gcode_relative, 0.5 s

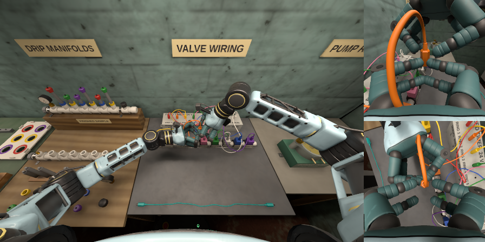R 447 -88 219, 7 38 -92, 97 -23 -3, 22, tips 19 -19 109, 19 19 109, -19 19 109, -19 -19 109. L 453 -89 202, 20 -98 -2, -98 -20 1, 3, tips 19 11 108, 19 -9 108, -19 -4 108, -19 5 107. Base. Head 0 49. Camera 132 -1 649, 66 0 -75, 0 -100 0

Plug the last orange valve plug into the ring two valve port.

T1 G91 G1 X-0.8 Y-2.0 Z-2.3 A-5.2 B-0.1 C-3.0 S22.3
T2 G91 G1 X0.1 Y0.4 Z0.0 A0.0 B0.0 C0.0 S0.0
